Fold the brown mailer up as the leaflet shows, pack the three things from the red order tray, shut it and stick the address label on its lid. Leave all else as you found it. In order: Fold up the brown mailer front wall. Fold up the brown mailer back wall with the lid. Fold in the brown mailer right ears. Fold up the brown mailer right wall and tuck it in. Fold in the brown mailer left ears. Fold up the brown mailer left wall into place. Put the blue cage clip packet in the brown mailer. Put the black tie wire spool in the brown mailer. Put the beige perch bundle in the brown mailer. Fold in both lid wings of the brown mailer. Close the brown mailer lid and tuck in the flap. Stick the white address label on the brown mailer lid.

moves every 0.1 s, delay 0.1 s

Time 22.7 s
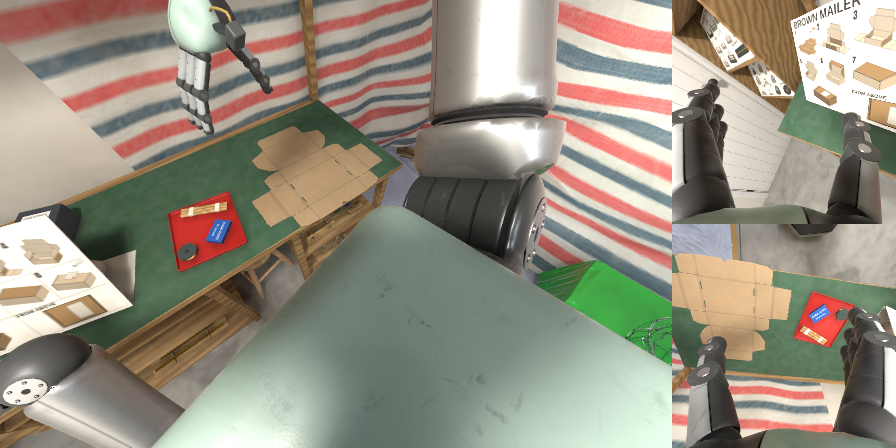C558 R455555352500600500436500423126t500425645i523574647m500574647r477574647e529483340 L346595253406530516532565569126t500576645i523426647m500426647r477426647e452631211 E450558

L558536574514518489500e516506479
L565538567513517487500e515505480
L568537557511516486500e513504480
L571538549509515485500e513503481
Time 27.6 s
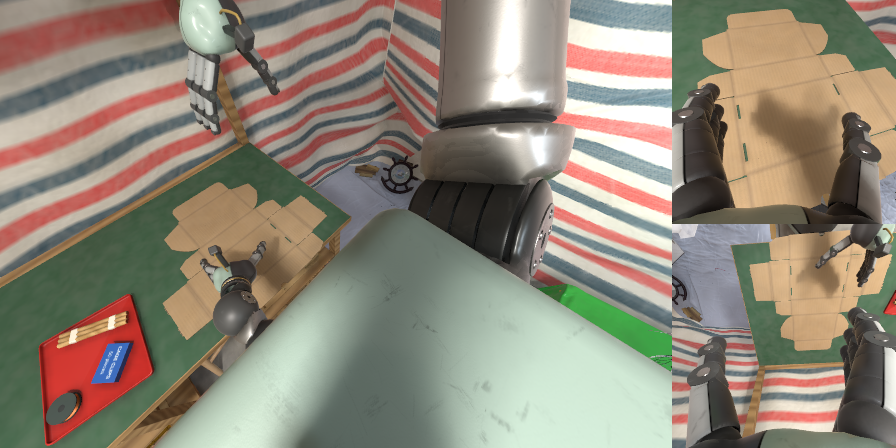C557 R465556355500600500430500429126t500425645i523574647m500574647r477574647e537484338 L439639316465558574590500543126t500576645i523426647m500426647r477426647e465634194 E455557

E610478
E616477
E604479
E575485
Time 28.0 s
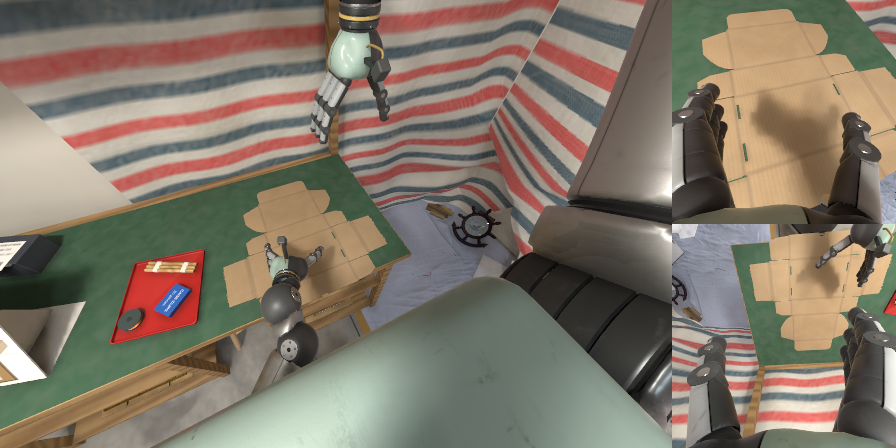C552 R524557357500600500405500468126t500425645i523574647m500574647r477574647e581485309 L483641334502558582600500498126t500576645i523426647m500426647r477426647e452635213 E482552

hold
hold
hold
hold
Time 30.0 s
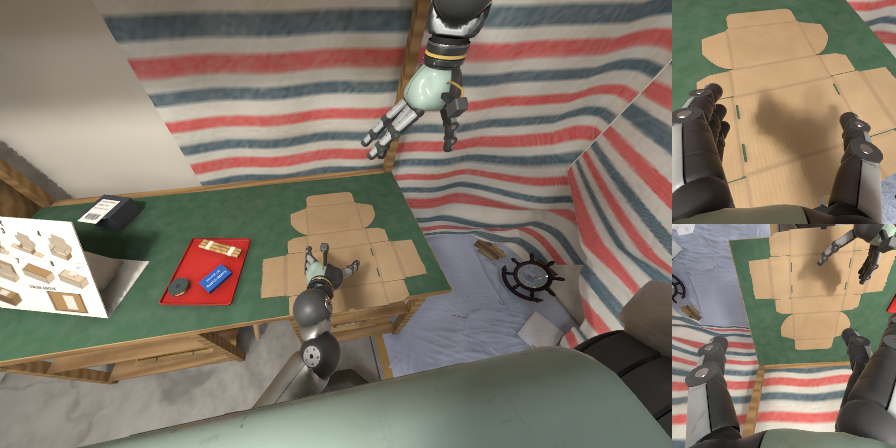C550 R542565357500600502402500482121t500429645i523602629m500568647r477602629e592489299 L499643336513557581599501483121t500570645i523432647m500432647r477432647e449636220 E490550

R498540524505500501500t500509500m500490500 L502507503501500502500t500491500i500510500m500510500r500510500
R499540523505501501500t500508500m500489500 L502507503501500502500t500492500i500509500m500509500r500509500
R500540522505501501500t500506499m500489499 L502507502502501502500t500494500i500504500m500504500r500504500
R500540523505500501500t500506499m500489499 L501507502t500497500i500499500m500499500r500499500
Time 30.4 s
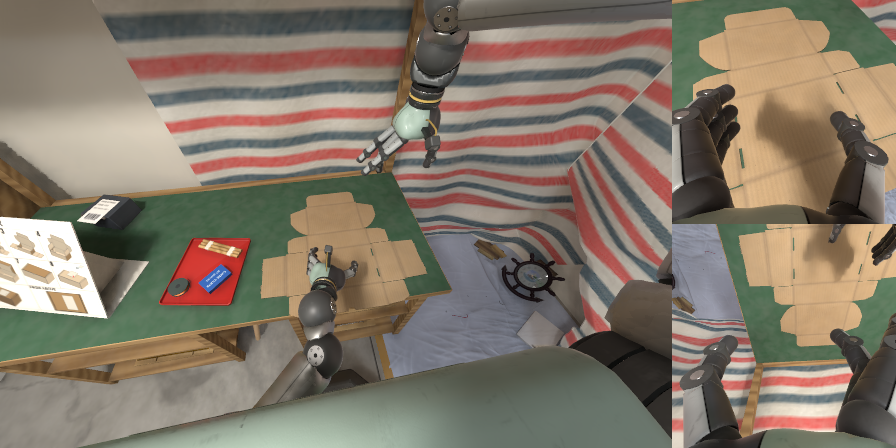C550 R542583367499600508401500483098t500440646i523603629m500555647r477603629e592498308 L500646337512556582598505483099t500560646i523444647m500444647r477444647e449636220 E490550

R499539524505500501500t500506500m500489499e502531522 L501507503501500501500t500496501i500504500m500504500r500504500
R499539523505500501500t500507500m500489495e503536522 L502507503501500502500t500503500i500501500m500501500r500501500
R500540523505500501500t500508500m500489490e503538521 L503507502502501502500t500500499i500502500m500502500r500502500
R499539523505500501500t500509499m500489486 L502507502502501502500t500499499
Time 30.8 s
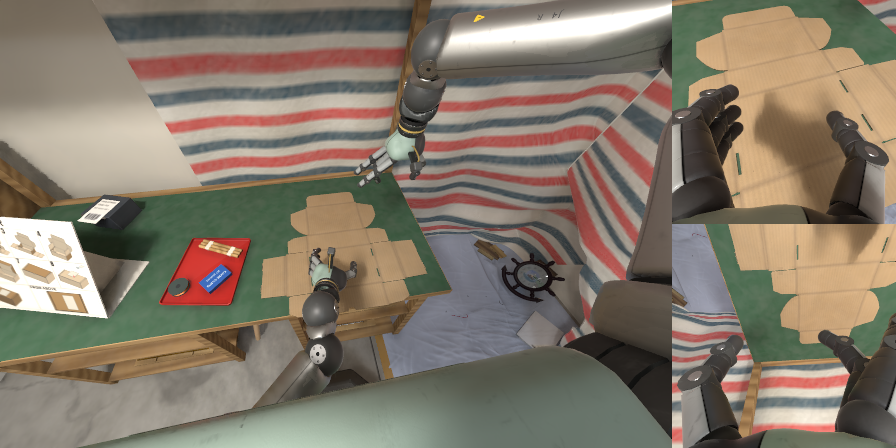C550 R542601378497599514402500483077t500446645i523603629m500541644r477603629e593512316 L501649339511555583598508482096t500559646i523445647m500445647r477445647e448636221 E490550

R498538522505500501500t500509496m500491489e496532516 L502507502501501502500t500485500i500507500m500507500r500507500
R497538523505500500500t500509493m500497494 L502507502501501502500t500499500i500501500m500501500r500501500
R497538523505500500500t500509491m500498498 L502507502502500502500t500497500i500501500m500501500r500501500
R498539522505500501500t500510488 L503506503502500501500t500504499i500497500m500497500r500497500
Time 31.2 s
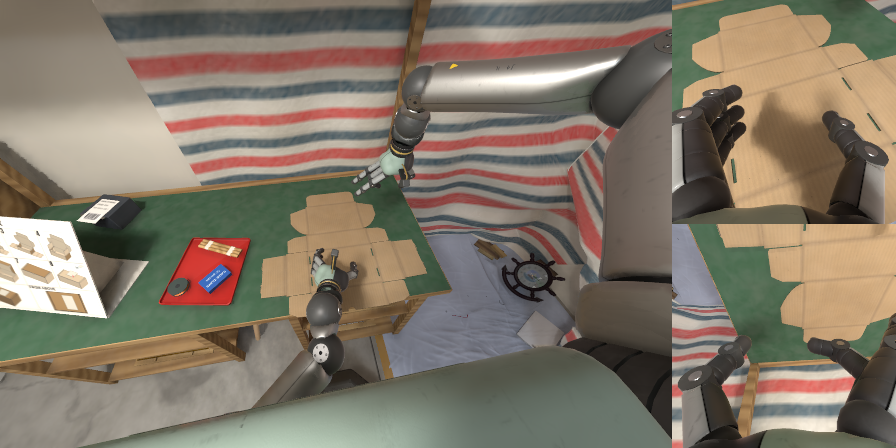C550 R541618389497598520401500483056t500457641i523603629m500531631r477603629e590524323 L502653340510553584598511481087t500553646i523448647m500448647r477448647e448636222 E490550

R500539522505501501500t500509490 L503507503501501501500
R500539524505500501500t500508498i500498502m500491497r500498502 L502507503501501502500
R499538525505500501500t500496504i500501500m500499500r500501500 L501507503502500502500
R499537523505500501500t500498500 L501506503502500502500
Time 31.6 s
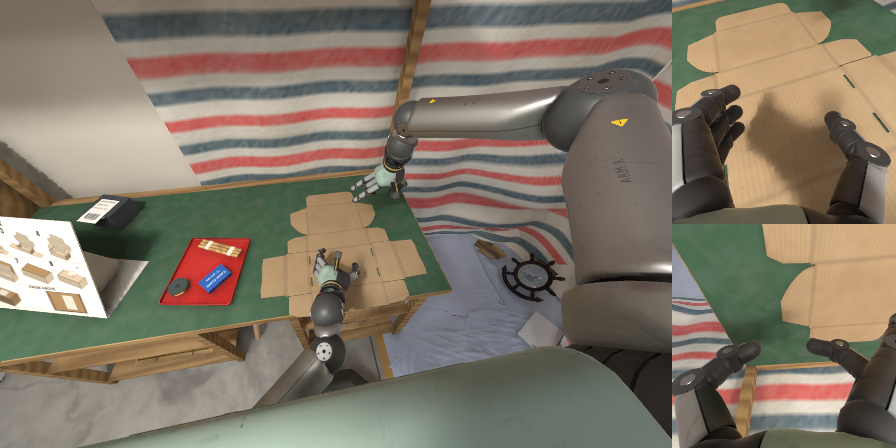C550 R541633398496597526401500483043t500468631i523602629m500529630r477602629e586533326 L503656342509552585597514481091t500555645i523446647m500446647r477446647e448636223 E490550

R500538523505500501500t500501497m500502500 L502507502
R500538523505500500500t500503496m500502500 L502506502501501502500
R499530517504500500500e488531504 L502505501e500499503
R499513507 L500502500
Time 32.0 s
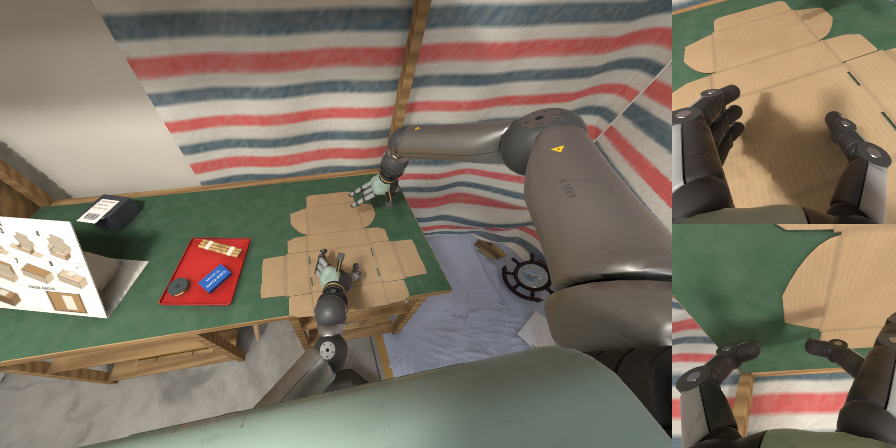C550 R541652410495595532401500484043t500468630i523602630m500529630r477602630e578549330 L504659343508551586596518480092t500556645i523446647m500446647r477446647e449636224 E490550

L500500499501500500500
hold
R499498498501500500500
hold
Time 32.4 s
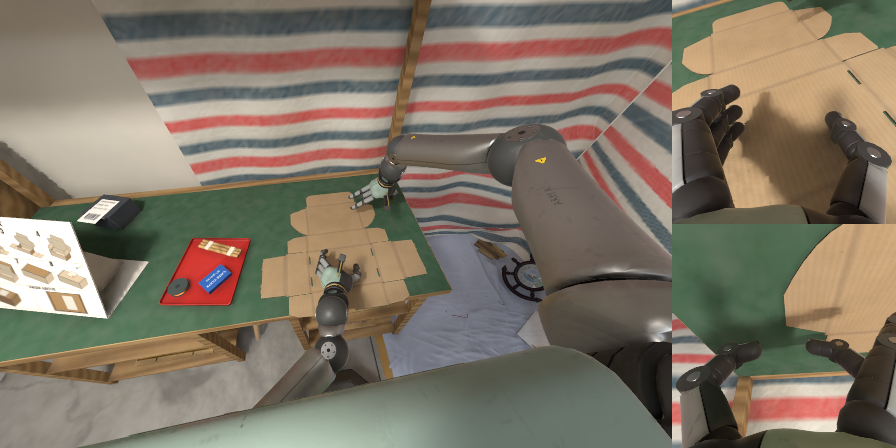C550 R541654411495594533401500484043t500468629i523602630m500529630r477602630e579550330 L504660344508550586596518480092t500556645i523446647m500446647r477446647e449636224 E490550

hold
L499499499
hold
R499498498 L499499499
hold
R499498498
L499499499
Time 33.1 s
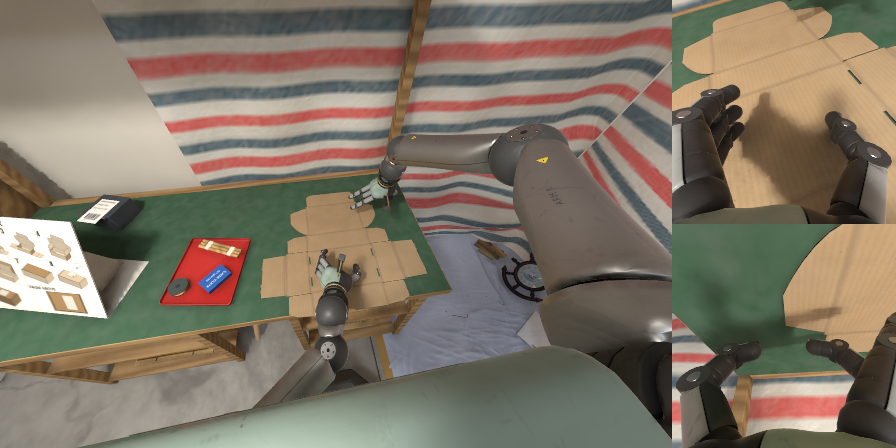C550 R541654411495594534401500484043t500468629i523602630m500529630r477602630e579550330 L504660344508550586596518480092t500556645i523446647m500446647r477446647e449636224 E490550

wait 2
R500498497 L499499498 B501500500
R500499494 L500499495 B504500500
R500499492 L501499492 B507500500
R501499491 L501499491 B509500500
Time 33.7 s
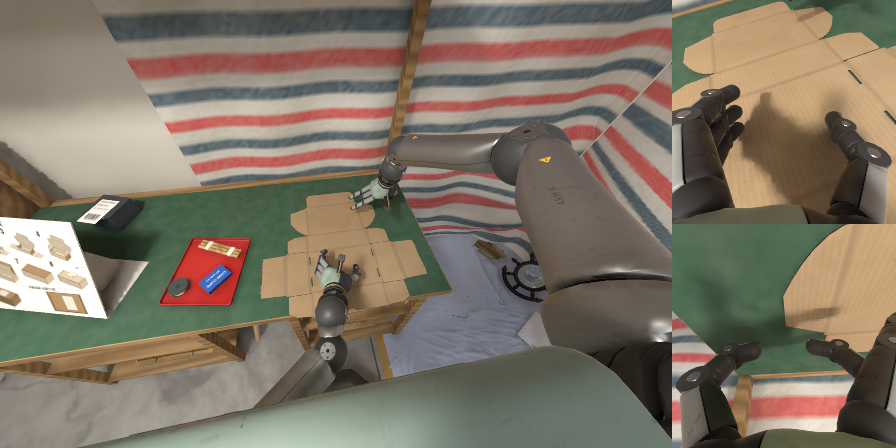C550 R541654410495594534401500484043t500468629i523602630m500529630r477602630e581550330 L504660343508550586596518480092t500556645i523446647m500446647r477446647e449636224 E490550

R501499489 L501499489e497500496 B511500500
R502498487 L501499487 B513500500
R502499485 L502500486 B514500500
R502499485 L502499485 B515500500
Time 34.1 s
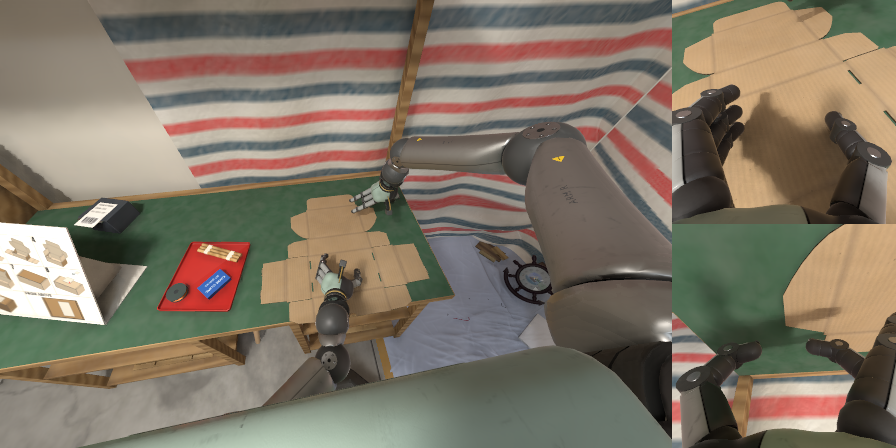C550 R542654405495594534401500484043t500468629i523602630m500529630r477602630e586548329 L505660338508550586596518480092t500556645i523446647m500446647r477446647e448636220 E490550

R502499484 L502499484 B515500500
R502499484 L502499484 B515500500
R501499485 L502499486 B514500500
R502498487 L501499487 B513500500
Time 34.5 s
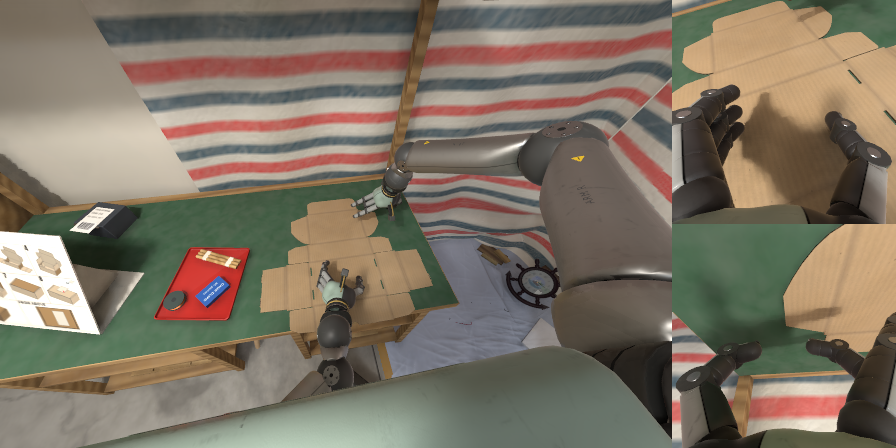C550 R543654398495594534401500484043t500468629i523602630m500529630r477602630e591547327 L506660331508550586596518480092t500556645i523446647m500446647r477446647e448636216 E490550

R501499488 L502500488 B511500500
R501499491 L501499491 B509500500
R500498493 L500499493 B506500500
R500498495 L500499495 B503500500
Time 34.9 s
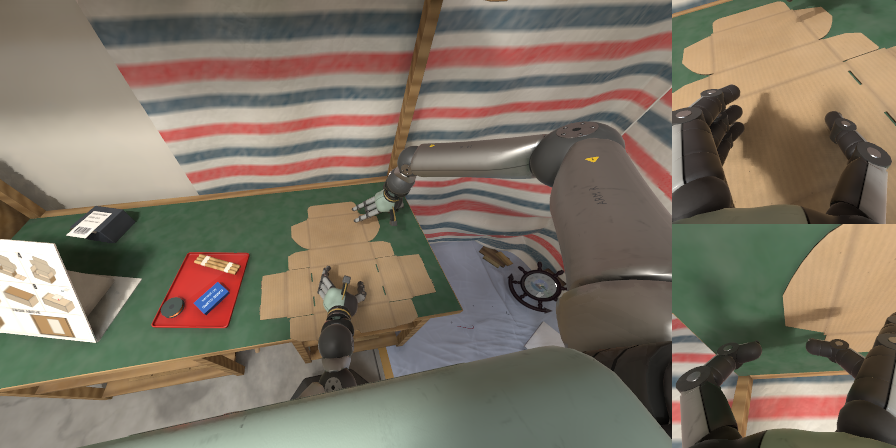C550 R544654394495594534401500484043t500468629i523602630m500529630r477602630e594547325 L507660327508550586596518480092t500556645i523446647m500446647r477446647e448635212 E490550

L500499497
hold
hold
hold
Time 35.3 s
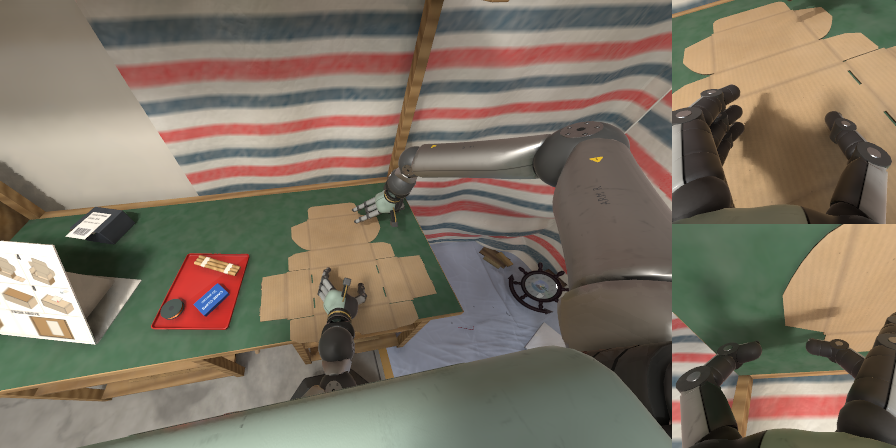C550 R544654394495594534401500484043t500468629i523602630m500529630r477602630e594547325 L507660327508550586596518480092t500556645i523446647m500446647r477446647e448635212 E490550

hold
R499498499e500502500 L499498499e501503501
Re501504499 Le503508501
Re502506499 Le504513501
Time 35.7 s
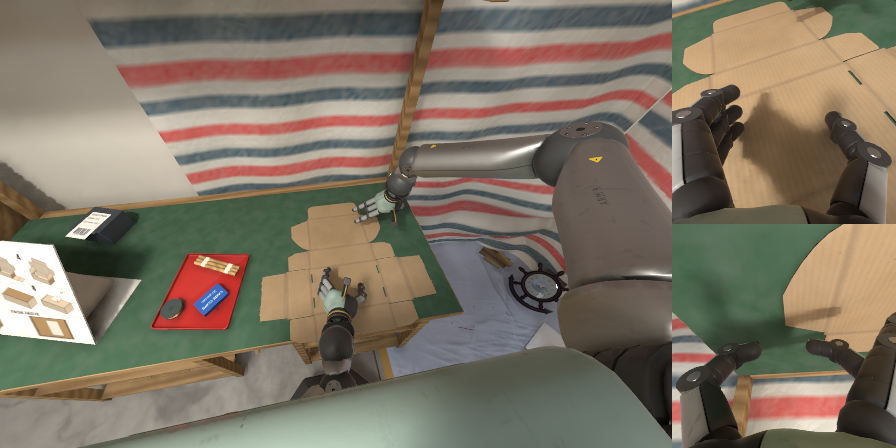C550 R544653394495594534401500484043t500468629i523602630m500529630r477602630e594547325 L507659327508550586596518480092t500556645i523446647m500446647r477446647e448636212 E490550

Re502507499 L500499499e506516501
R499498499e502508498 Le507518502
Re502508498 Le507517502
Re502508499 L499499499e506515502
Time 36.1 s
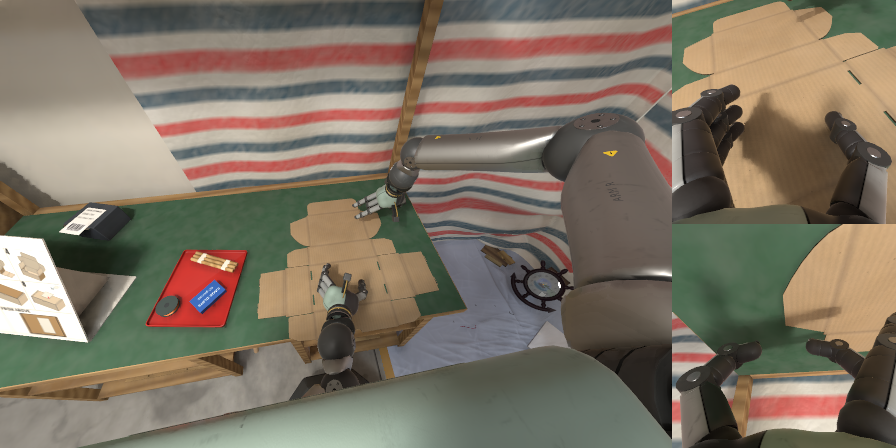C550 R544646394495594534401500484043t500468629i523602630m500529630r477602630e596543324 L507652327508550586596518480092t500556645i523446647m500446647r477446647e451636212 E490550

R499499499e501507499 Le505512502
L499500499
hold
hold
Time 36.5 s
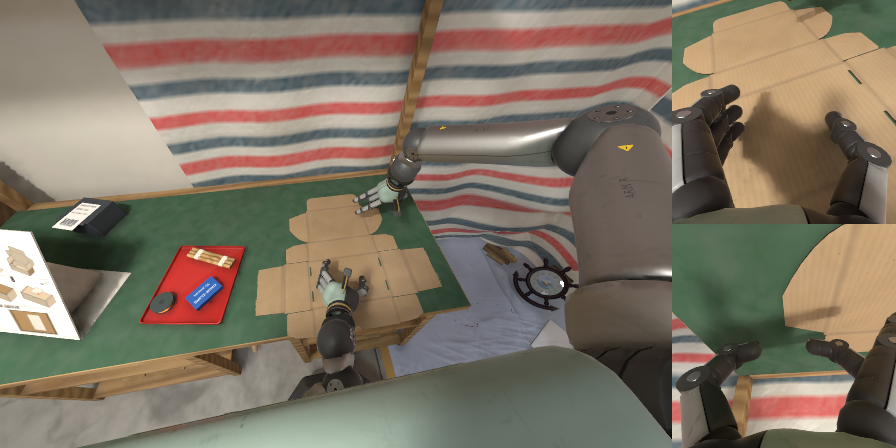C550 R544641394495594534401500484043t500468629i523602630m500529630r477602630e596540324 L507648327508550586596518480092t500556645i523446647m500446647r477446647e452635212 E490550

hold
hold
R499500499
R498504500497500500500 L500500499
R496509500494500501500 L500502499
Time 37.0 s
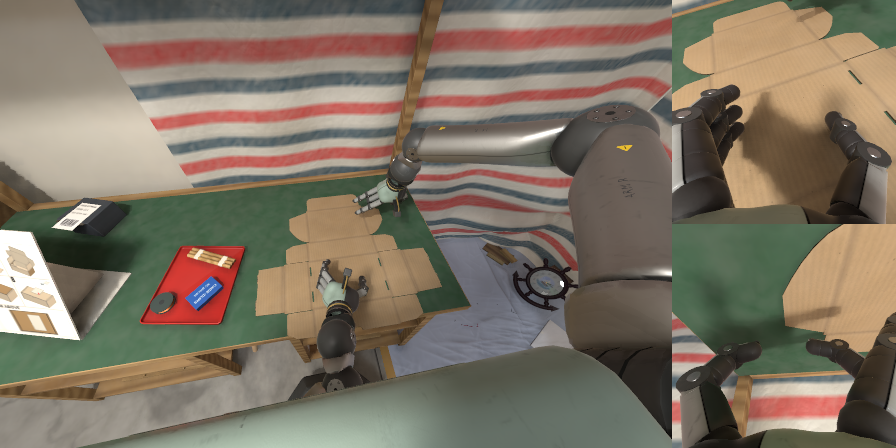C550 R544643394495594532401500484043t500468629i523602630m500529630r477602630e595541324 L507648327508550586596518480092t500556645i523446647m500446647r477446647e452635213 E490550

R494511500493499501500 L499503499
R495512501493499501500 L499503499
R495511501493499501500 L500503499
R495511500493500501500 L500503499
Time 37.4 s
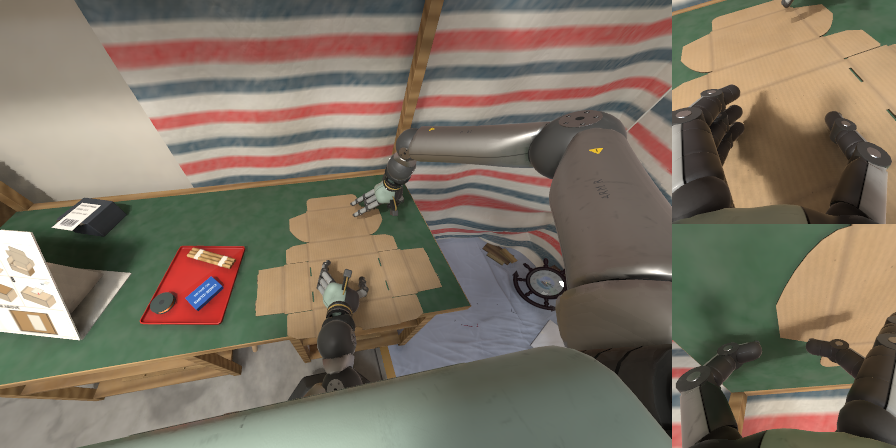C550 R542648394493597522402497483043t500468629i523602630m500529630r477602630e589544327 L507649327508550586596518480092t500556645i523446647m500446647r477446647e452635212 E490550

R494511500493500501500 L499502499
R494511500493500501500 L499501499
R497508499496499501500 L499501499
R499504499 L499501499
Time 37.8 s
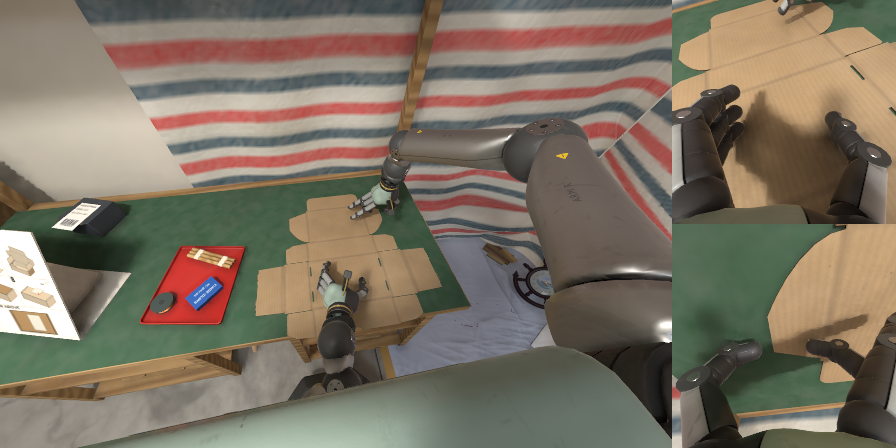C550 R540653394491599512402493483043t500468629i523602630m500529630r477602630e583548329 L507650327508550586596518480092t500556645i523446647m500446647r477446647e451635212 E490550

R500503499
R499502499 L500501499
R499503499
R499503499
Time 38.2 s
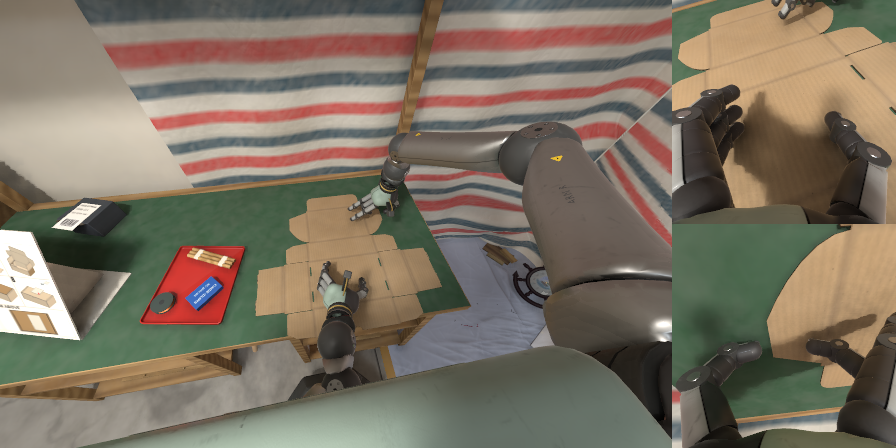C550 R540655395491599513402493483043t500468629i523602630m500529630r477602630e583549329 L507651327508550586597517481091t500555645i523446647m500446647r477446647e451635212 E490550

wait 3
R499499499 L499501499
R499500499 L499502499
hold
R498500499
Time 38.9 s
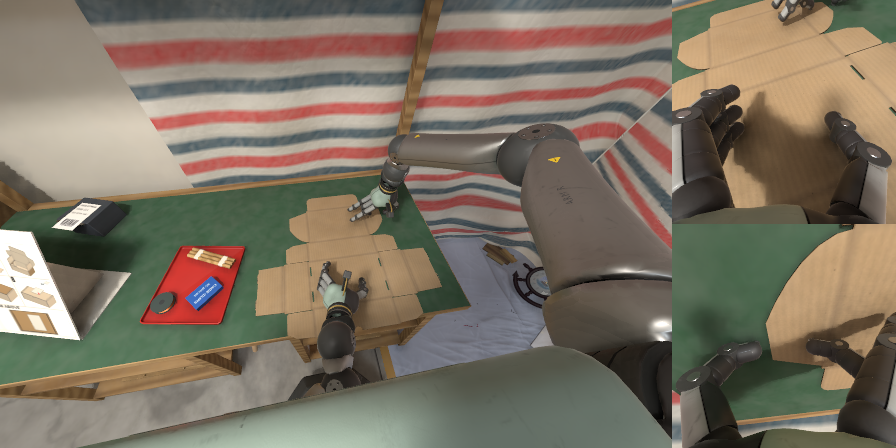C550 R540656395491599513402493483043t500468629i523602630m500529630r477602630e582550329 L507651327509550586597517481091t500555645i523446647m500446647r477446647e451635212 E490550

R498501499 Lt500502501
hold
R498500499 Lt500502500
R497499499
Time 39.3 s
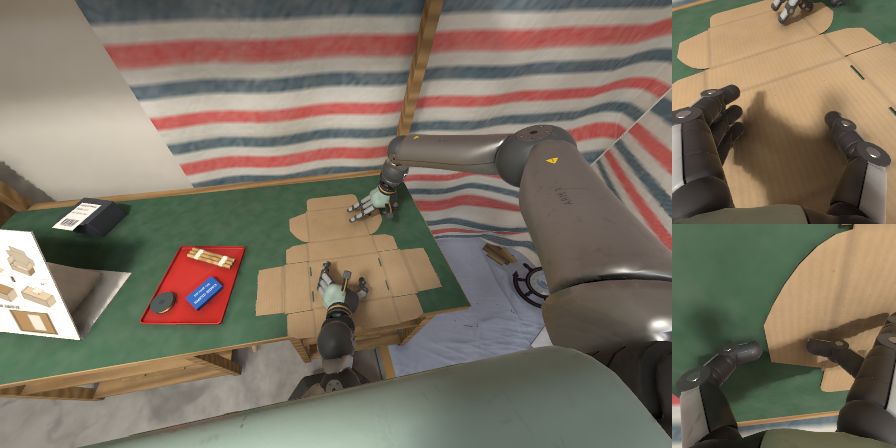C550 R539656395491599513402493482043t500468629i523602630m500529630r477602630e582550330 L507651327509550586597517480092t500555645i523446647m500446647r477446647e451635212 E490550

R497499498
R497499498
R497499499
R497499499
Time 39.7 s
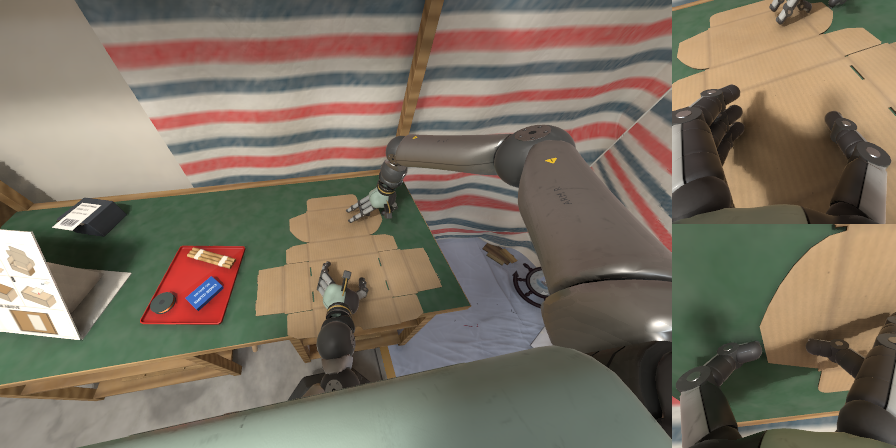C550 R538656394491599513402493482043t500468629i523602630m500529630r477602630e581550330 L507651327509550586597517480092t500556645i523446647m500446647r477446647e451635212 E490550

R497499499
R497498498
R497499499
R497499499
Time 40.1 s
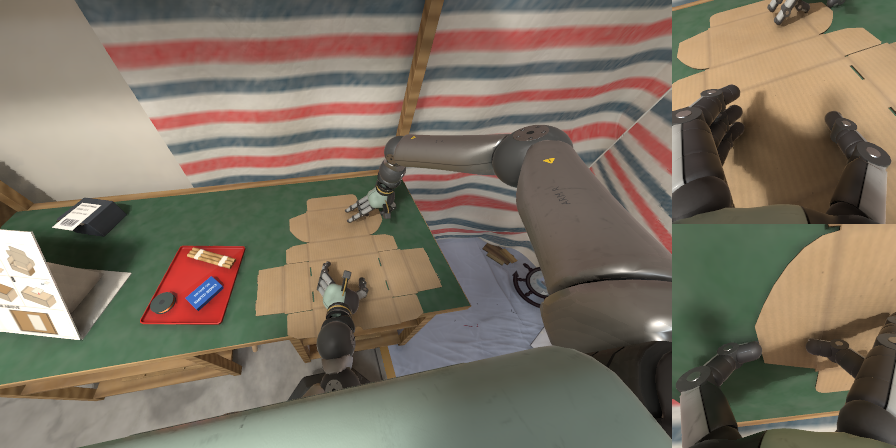C550 R537656394491599513402493482044t500468629i523602630m500529630r477602630e581550330 L507651327509550586597517480092t500556645i523446647m500446647r477446647e451635212 E490550

R497499499
Rt500501499
hold
hold
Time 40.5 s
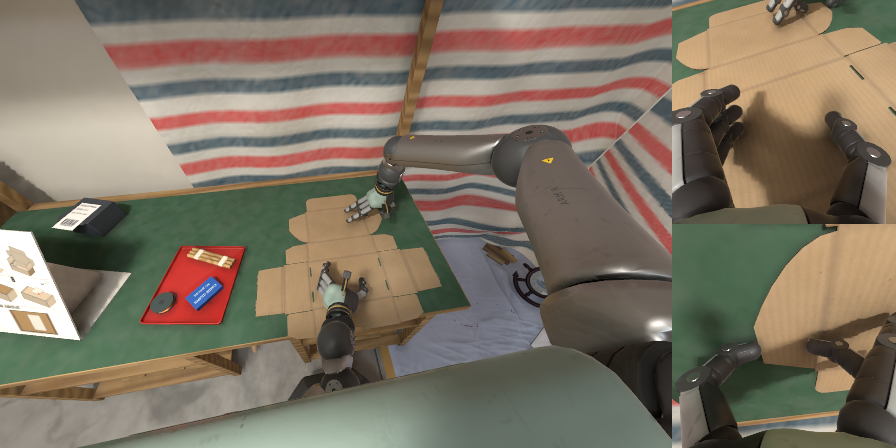C550 R536656394491599513402493482044t500467629i523602630m500529630r477602630e580550330 L507651327509550586597517480092t500556645i523446647m500446647r477446647e451635212 E490550

R499498499
R498497499
Rt500502499
R499497498
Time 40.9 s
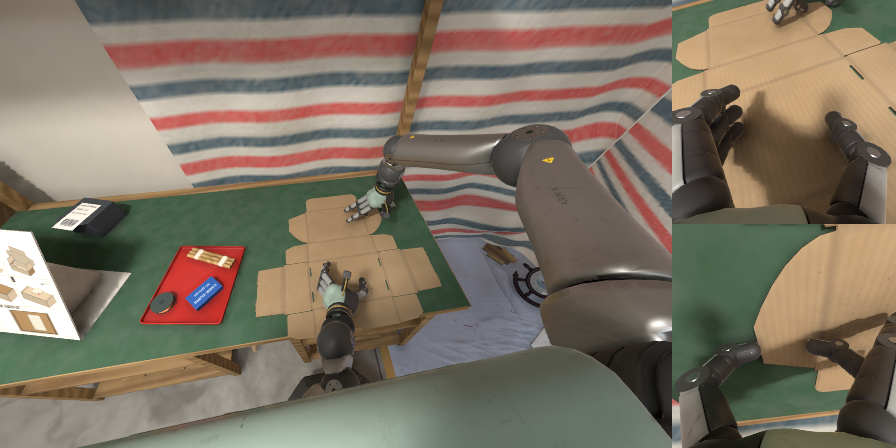C550 R536656394491599513402493482044t500468629i523602630m500529630r477602630e580550330 L507651327509550586597517480092t500556645i523446647m500446647r477446647e451635212 E490550

R499496498
R499495499t500502499
R499495499
R500496499
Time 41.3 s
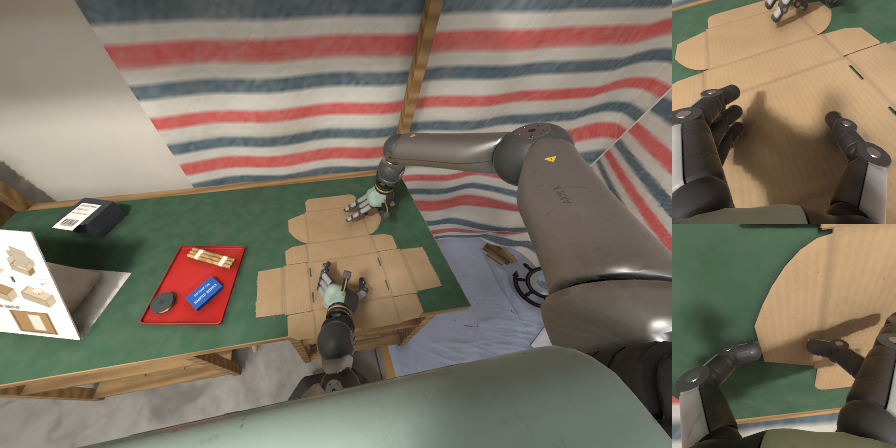C550 R536654394491599513402493482043t500469628i523602630m500529630r477602630e581549330 L507651327509550586597517481092t500556645i523446647m500446647r477446647e451635212 E490550

R500496500t500500501
R499496500
R499496499
R499496499
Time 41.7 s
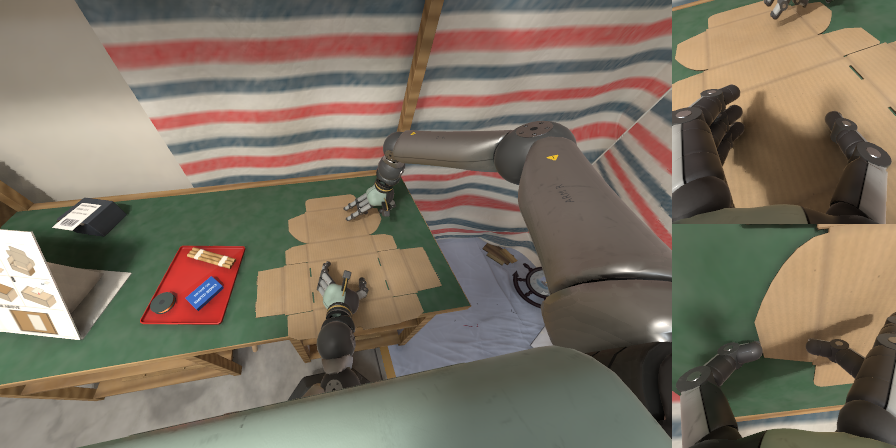C550 R536653394491599513402493482043t500469629i523602630m500529630r477602630e581549330 L507651327509550586597517481092t500556645i523446647m500446647r477446647e451635212 E490550

hold
hold
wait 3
R500494499e499494501 L499497499
R500487499e498487501 L499490499e502490502
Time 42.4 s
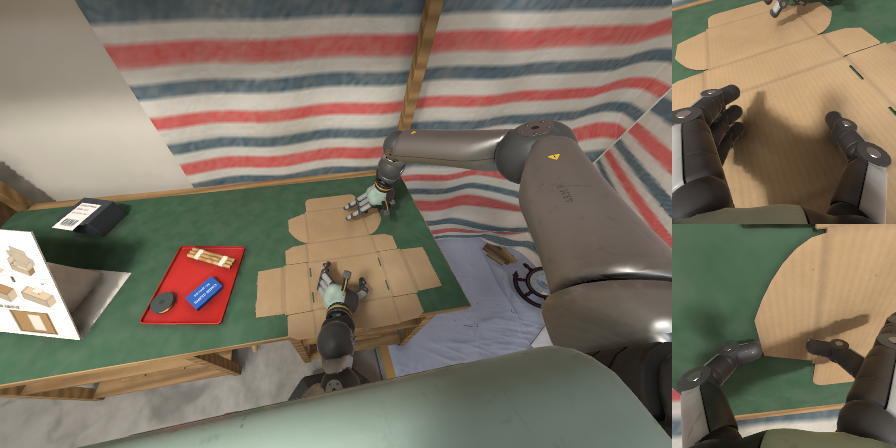C550 R536653394491599513402493483043t500469629i523602630m500529630r477602630e581547330 L507651327509550586597517480092t500556645i523446647m500446647r477446647e451635212 E490550

R499479499e498481501 L500480499e501482502
R499474498e499477500 L500473499t500499500e502478502
R499474498e499478500 L499474499e503479501
R500476499e498480500 L499476499e502480501
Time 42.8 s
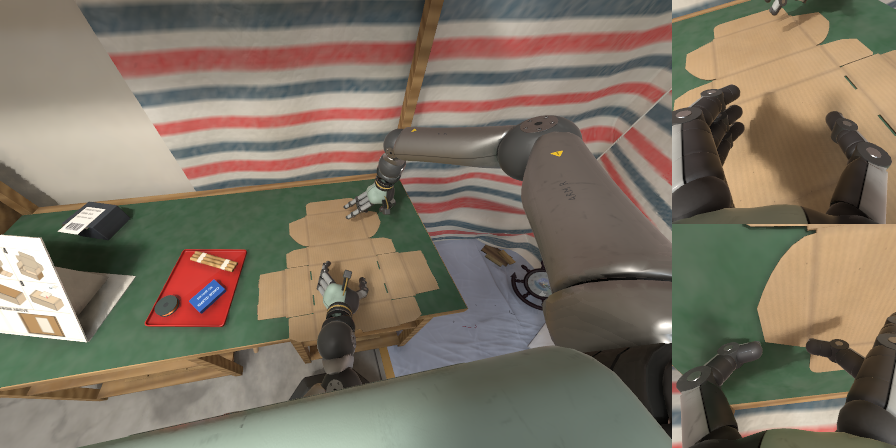C550 R536651394491599513402493482043t500469629i523602630m500529630r477602630e581545330 L507649327508550586596518480093t500556645i523446647m500446647r477446647e452634212 E490550

R500479499e498481501 L499480500e500480501
R499479499e498481501 L500480500e500480501
R499479499e498481501 L499480499e500480501
R499482499e497483501 L499482498e499480501
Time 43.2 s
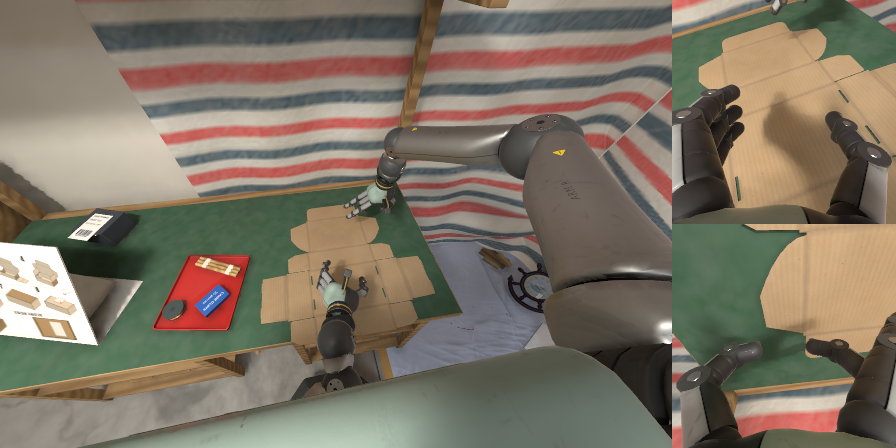C550 R536650394491599513402493482043t500469629i523602630m500529630r477602630e581545329 L507649327508550586596518480092t500556645i523446647m500446647r477446647e452634212 E490550

R499487499e496487501 L499487499e497482501
hold
hold
hold
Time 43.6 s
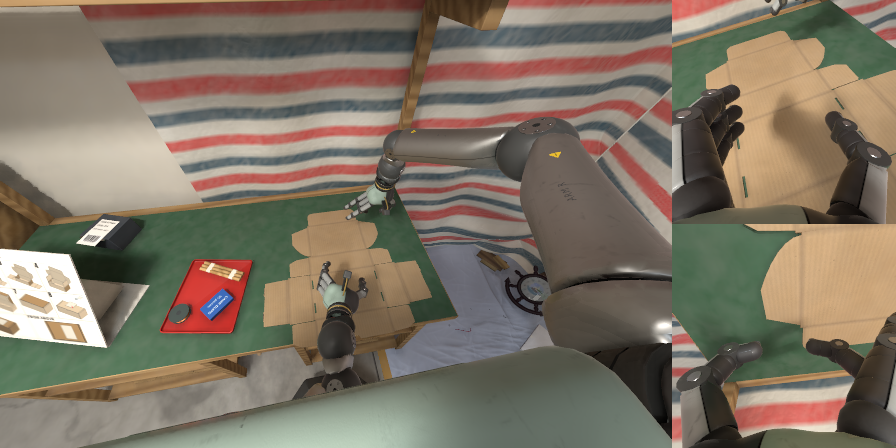C550 R536652394491599513402493483043t500469629i523602630m500529630r477602630e581548330 L507651327508550586596518480092t500556645i523446647m500446647r477446647e451635212 E490550

hold
hold
Rt500499501i500500499m500501502r500500499
Rt500492508i500495504m500509508r500495504
R500499499t500479515i500485510m500524515r500485510
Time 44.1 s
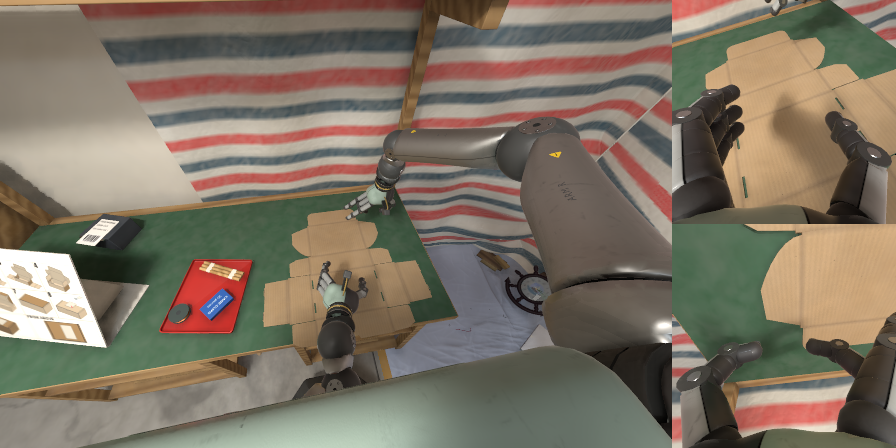C550 R536652394491599513402493482044t500468630i523601631m500530631r477601631e581547330 L507651327508550586596518480092t500556645i523446647m500446647r477446647e451635212 E490550

Rt500467516i500479513m500536515r500479513
Rt500467509i500482509m500530508r500482509
Rt500476502i500490504r500490504
Rt500486498m500509499
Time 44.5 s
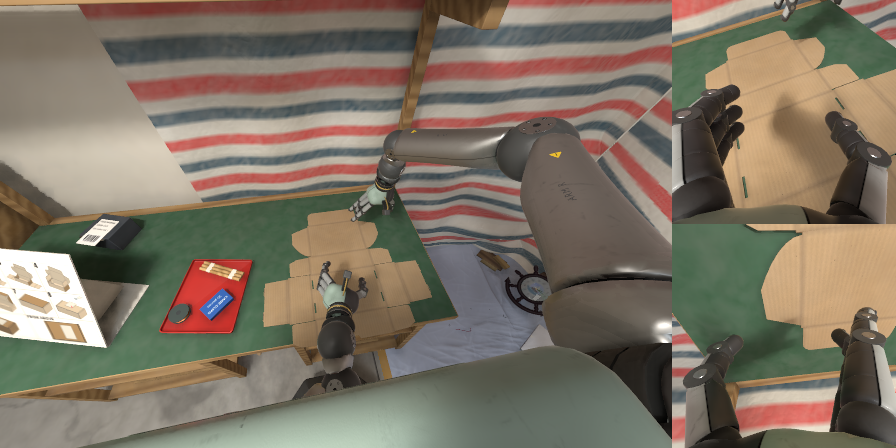C550 R536652394491599513402493482115t500434647i523576647m500567647r477576647e581547330 L507651327508550586596518480092t500556645i523446647m500446647r477446647e451635212 E490550

Ri500499499r500499499
Ri500499500r500499500
R496501498 L500500495501501502500t500497500i500502500m500502500r500502500
R488505496499500499500 L500503485504503508500t500493500i500505500m500505500r500505500
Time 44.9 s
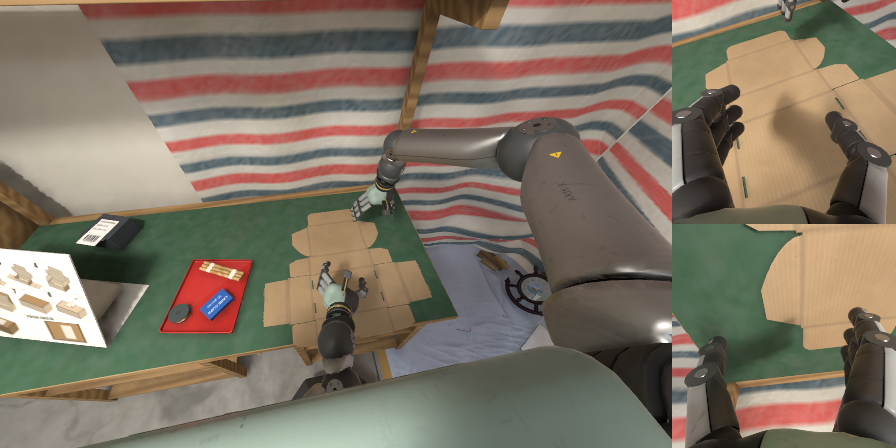C550 R536652394491599513402493483126t500425645i523574647m500574646r477574647e581548330 L507651327508550586596518480092t500556645i523446647m500446647r477446647e451635212 E490550

R480508494498500498500 L499504477507504513500t500490500i500509500m500509500r500509500
R476509494497500498500 L499504475508504515500t500490500i500511500m500511500r500511500
R476509494498500498500 L500505474508505515500t500492500i500511500m500511500r500511500
R478509494498500498500 L501505475507505514500t500494500i500511500m500511500r500511500
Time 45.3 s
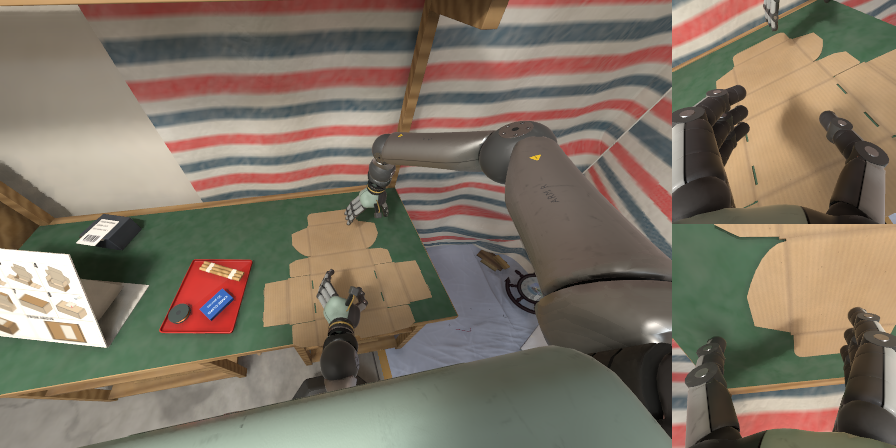C550 R528656392493599509402495483126t500424645i523574647m500574646r477574647e571551332 L507652318505543590590538477073t500547645i523456647m500456647r477456647e447634206 E490550

R478509494498500498500 L500506475507505515500t500495500i500511500m500511500r500511500
R477509494498500498500 L501505475508505515500t500494500i500512500m500512500r500512500e488498493
R477510493497500498500 L501506473508505515500t500492500i500505500m500505500r500505500
R477509494 L501505474508505514500t500490500i500505500m500505500r500505500
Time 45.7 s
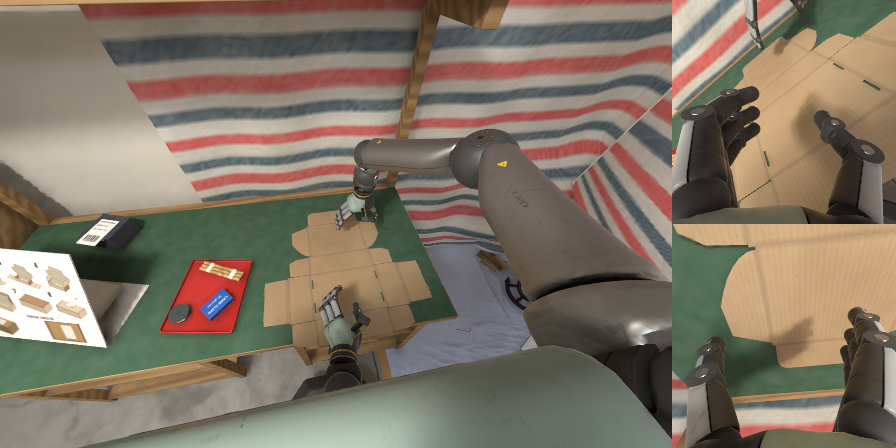C550 R518661389496600506402497483126t500424645i523574647m500574646r477574647e560555332 L508655307503534594577559476055t500541645i523469647m500469647r477469647e442633201 E490550

R478509494498500499500 L501506474507505514500t500498500
R478510493498500498500 L502505474508505514500t500490498i500508498m500508498r500508498
R479510493498500498500 L502505474508504515500t500498500i500501500m500501500r500501500e493498496
R479509493498500498500 L501504478506504513500t500495500e493500502
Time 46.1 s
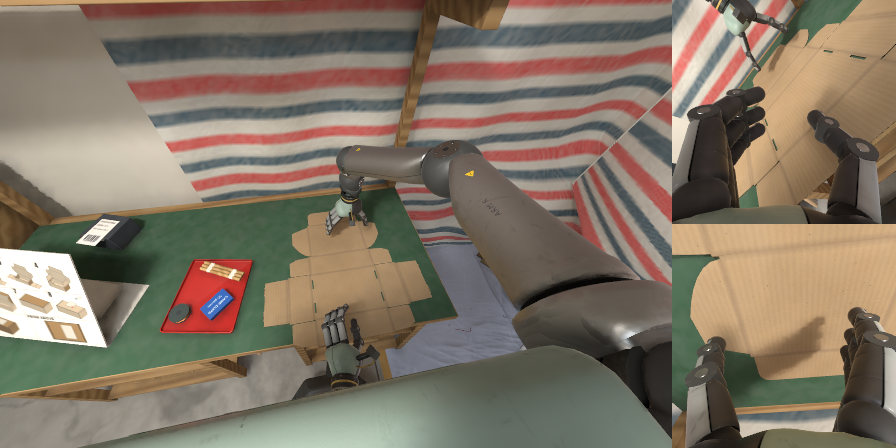C550 R509666387498600502401499483126t500424645i523574647m500574646r477574647e547560331 L509657296504524597560577478041t500533644i523474646m500474646r477474646e438632198 E490550

R484506496498500498500 L500502489503502506500t500492499i500502500m500502500r500502500
R491503497 L500500496t500498500i500499500m500499500r500499500
hold
hold
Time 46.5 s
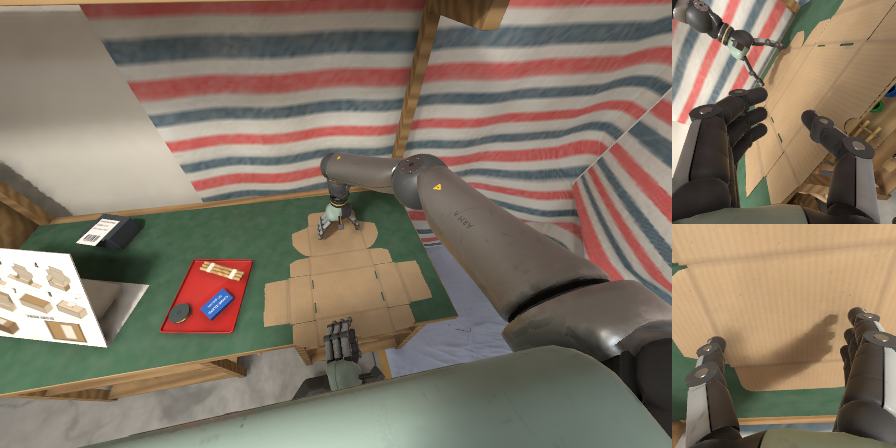C550 R504668386501600499401501483126t500424645i523574647m500574646r477574647e540563329 L509658292505520598553583480037t500528644i523474647m500474647r477474647e438632198 E490550

hold
hold
hold
L500500500
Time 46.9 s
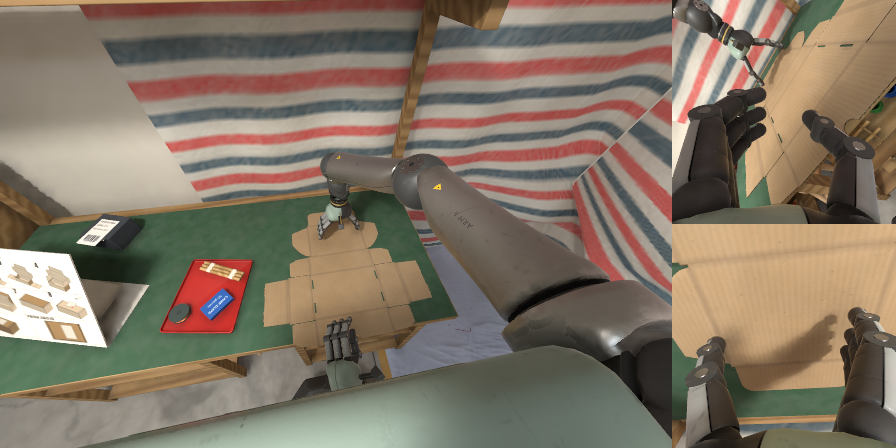C550 R503668386500600500401500483126t500424645i523574647m500574646r477574647e540563329 L509658292505520598553583480039t500529645i523473647m500473647r477473647e437632198 E490550

hold
hold
hold
Le498503510
Le496506521
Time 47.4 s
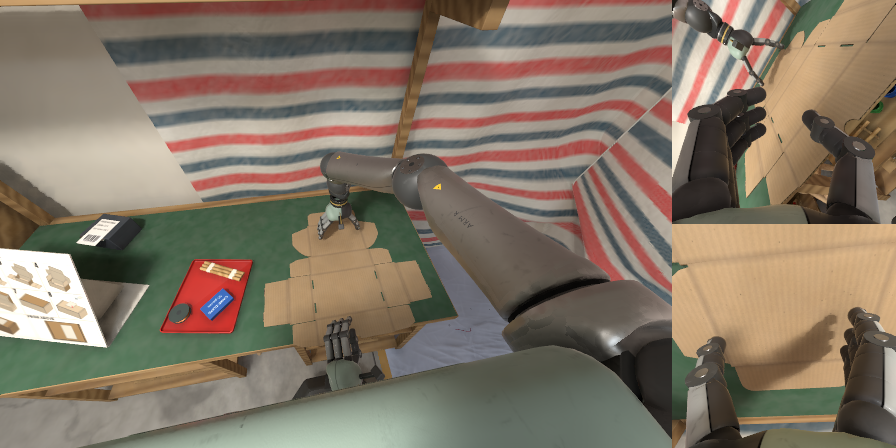C550 R503668386500600500401500483126t500424645i523574647m500574646r477574647e540563329 L509658292505520598553583480039t500529645i523473647m500473647r477473647e437632198 E490550

Le495506526
Le497505527
R500500498 L499500497502502502500e493503521
R500503498 L496502493505507506500
